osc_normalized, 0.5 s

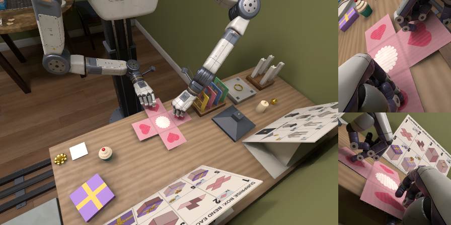R 317 -9 11, 57 -1 -82, 82 -1 57, 15, tips 17 26 106, 17 68 108, 6 43 74, -10 40 66, -21 39 60. L 407 88 12, 0 -1 -100, -12 99 -1, 0, tips 21 -44 81, 19 -39 121, 6 -44 74, -10 -40 66, -22 -39 60. Camera 796 -249 687, -48 36 -80, 50 86 8

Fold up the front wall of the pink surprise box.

[0.078, -0.001, 0.189, 0.004, 0.089, 0.000, 0.70, 0.000, 0.000, 0.000, 0.000, 0.000, 0.000, 0.000, 0.000, 0.000, 0.000, 0.000, 0.000, 0.000, 0.000, 0.000, 0.000, 0.000, 0.000, 0.000, 0.000, 0.000, 1.00, 0.000, 0.000, 0.000, -0.006, -0.014, 0.007, 0.000, 0.000, 0.000, 0.000, 0.000, 0.000, 0.000, 0.000, 0.000]
